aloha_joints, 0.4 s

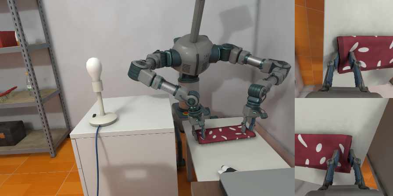R joints 125 32 -117 99 91 -56 64, 578 -108 469, 0 15 -99, 2 -99 -15, 29. L joints 101 43 -85 102 77 -74 59, 574 154 469, 0 -18 -98, 2 -98 18, 29. Torso joints 14. Base. Camera 1526 -421 1031, -95 6 -32, 9 99 -9
[1.757, 0.754, -1.485, 1.774, 1.350, -1.299, 1.029, 0.30, 2.177, 0.557, -2.049, 1.727, 1.595, -0.969, 1.116, 0.30, 0.014, 0.000, 0.000, 0.000]

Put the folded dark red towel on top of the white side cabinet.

[1.751, 0.731, -1.488, 1.758, 1.342, -1.298, 1.035, 0.13, 2.170, 0.536, -2.047, 1.711, 1.596, -0.978, 1.126, 0.13, 0.012, 0.000, 0.000, 0.000]
